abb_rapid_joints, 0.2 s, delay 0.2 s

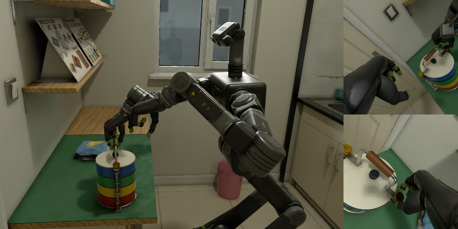R joints 75 2 -66 85 37 -90 54, 530 98 199, 0 0 -100, 96 27 0, 8, tips 7 31 125, 17 63 125, 6 45 70, -10 41 62, -22 41 56. L joints 62 78 -28 127 76 -78 34, 427 313 340, 20 -4 -98, -96 20 -21, 26, tips 15 -18 124, 15 -75 125, 6 -44 74, -10 -40 66, -21 -39 60. Torso joints 270. Base. Camera 432 1233 700, -11 -94 -31, -99 11 3
T_ROB_R: MoveAbsJ [75.1,2.3,-65.5,85.5,37.2,-90.1,53.9], vmax, fine, tool0;
T_ROB_R: g_MoveTo 8.0;
T_ROB_R: Set_thumb [7.3,30.7,124.7];
T_ROB_R: Set_index [17.1,62.7,124.9];
T_ROB_R: Set_middle [6.3,44.7,69.6];
T_ROB_R: Set_ring [-9.7,41.4,62.0];
T_ROB_R: Set_little [-21.8,40.7,55.8];
T_ROB_L: MoveAbsJ [62.1,78.0,-28.4,127.2,76.1,-77.5,33.5], vmax, fine, tool0;
T_ROB_L: g_MoveTo 26.4;
T_ROB_L: Set_thumb [15.3,-18.1,124.4];
T_ROB_L: Set_index [15.4,-75.3,125.2];
T_ROB_L: Set_middle [5.9,-43.7,73.8];
T_ROB_L: Set_ring [-10.0,-40.3,66.3];
T_ROB_L: Set_little [-21.0,-39.1,59.8];
Set_torso [270.4];
Set_base [0.0,0.0,0.0];

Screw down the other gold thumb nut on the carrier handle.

T_ROB_R: MoveAbsJ [75.2,2.2,-65.5,85.5,37.1,-90.3,54.1], vmax, fine, tool0;
T_ROB_R: g_MoveTo 17.0;
T_ROB_R: Set_thumb [9.6,25.6,124.9];
T_ROB_R: Set_index [19.6,69.2,125.0];
T_ROB_R: Set_middle [6.3,44.6,68.8];
T_ROB_R: Set_little [-21.7,40.7,55.9];
T_ROB_L: MoveAbsJ [62.1,78.1,-28.4,127.2,76.2,-77.5,33.5], vmax, fine, tool0;
T_ROB_L: Set_thumb [15.7,-17.6,124.4];
T_ROB_L: Set_index [15.3,-75.8,125.2];
T_ROB_L: Set_middle [5.8,-43.6,73.2];
T_ROB_L: Set_little [-20.9,-39.1,59.9];
Set_base [0.0,-0.1,0.0];
